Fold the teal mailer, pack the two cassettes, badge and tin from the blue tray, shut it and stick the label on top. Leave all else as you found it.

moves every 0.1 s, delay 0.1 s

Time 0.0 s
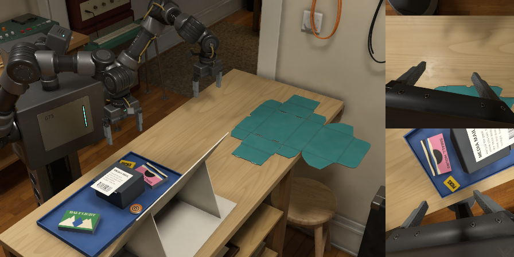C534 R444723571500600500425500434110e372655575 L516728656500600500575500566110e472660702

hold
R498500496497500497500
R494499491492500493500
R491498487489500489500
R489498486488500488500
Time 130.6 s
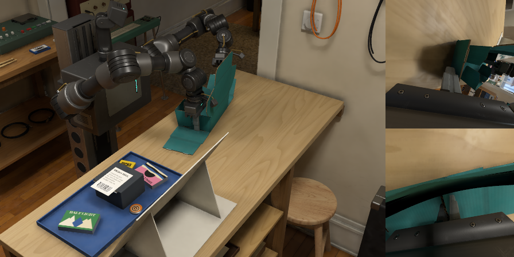C534 R505755627505600498460500408002e443675606 L530749703488570429472429435000e519714811

L500495495
L499489495
L499487494
L498486493
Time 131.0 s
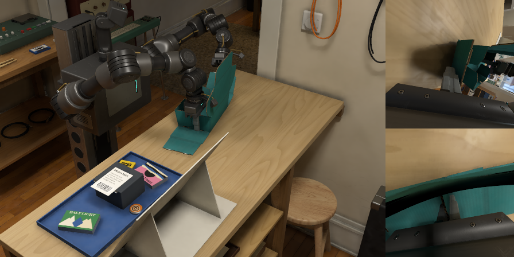C534 R505755627505600498460500408002e443675606 L530745702488570429472429435000e519712810

L498484491
L498485489
L497486487
L496487485e502483490
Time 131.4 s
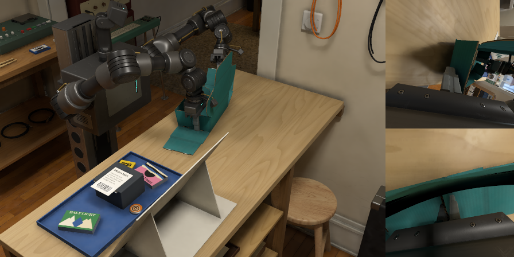C534 R505755627505600498461500408002e443675606 L528739698488570429472429435000e520707807

L496488484
L496490483
L496492484
L498496489
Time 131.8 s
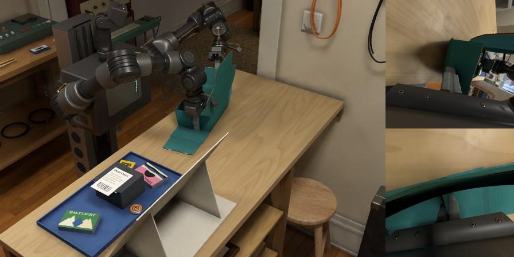C534 R505755627505600498461500408002e443675606 L526734692488570429472429435000e521701802

hold
hold
hold
L499500494500498499514
L496498490499497498520
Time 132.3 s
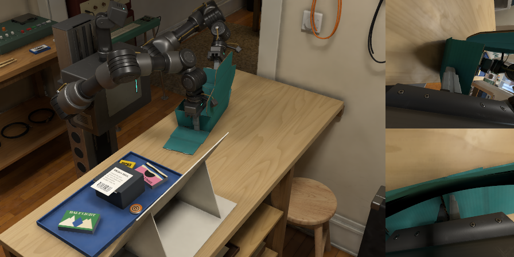C534 R505755627505600498461500408002e443675606 L525733691489570429472429435000e522700801

L496499488
L497501490500500499524
L499504492
L499505492500500500512
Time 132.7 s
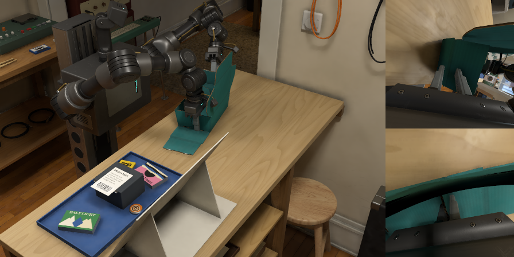C534 R505755627505600498461500408002e443675606 L523733687492569428472429435033e523698799

L498506492
L497506491
L497505489501500500500
L496504488503500499500
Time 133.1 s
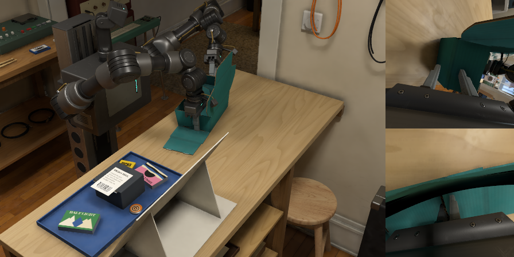C534 R505755627505600498461500408002e443675606 L522735684492569428472429435045e524697796

L496503487505500498500
L496503487507500498500
L497503487508500497500e500475475
L498502489508500497500
